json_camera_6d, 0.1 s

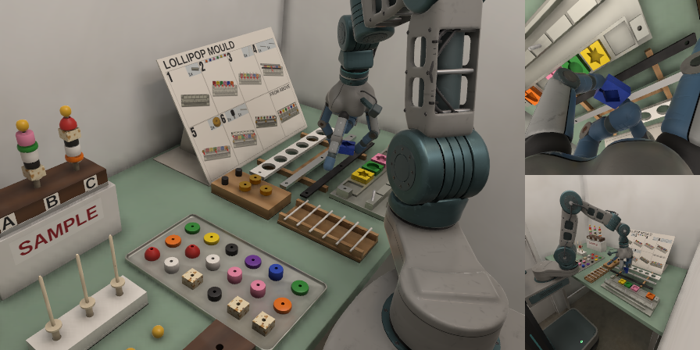R 193 -73 1071, 1 80 60, -90 -25 35, 36, tips 0 -28 158, 129 0 133, 0 27 159, 23 0 99. Base. Camera 1434, 4 -85 -52
{"arm": {"position": [0.193, -0.073, 1.071], "rotation": [-0.431, 0.542, -0.721, -0.902, -0.249, 0.352], "gripper": 0.036, "thumb": [0.000, -0.028, 0.158], "index": [0.129, 0.000, 0.133], "middle": [0.000, 0.027, 0.159], "ring": [0.023, 0.000, 0.099]}, "base": [0.000, 0.000, 0.000]}

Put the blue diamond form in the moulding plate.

{"arm": {"position": [0.235, -0.085, 1.097], "rotation": [-0.559, 0.499, -0.662, -0.829, -0.314, 0.463], "gripper": 0.021, "thumb": [0.000, -0.020, 0.155], "index": [0.129, 0.000, 0.133], "middle": [0.000, 0.014, 0.154], "ring": [0.023, 0.000, 0.099]}, "base": [0.000, 0.000, 0.000]}
